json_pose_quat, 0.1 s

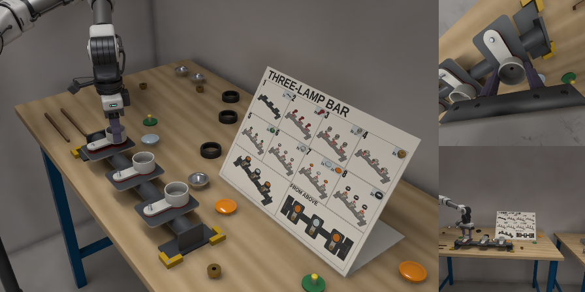R 466 -264 89, -1 0 -100, 32 95 0, 51. Base. Camera 67 -1261 711, 50 68 -54, 80 -60 -1
{"arm": {"position": [0.466, -0.264, 0.089], "rotation": [0.003, -0.160, -0.987, 0.001], "gripper": 0.051}, "base": [0.000, 0.000, 0.000]}

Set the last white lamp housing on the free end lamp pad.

{"arm": {"position": [0.466, -0.264, 0.083], "gripper": 0.041}}
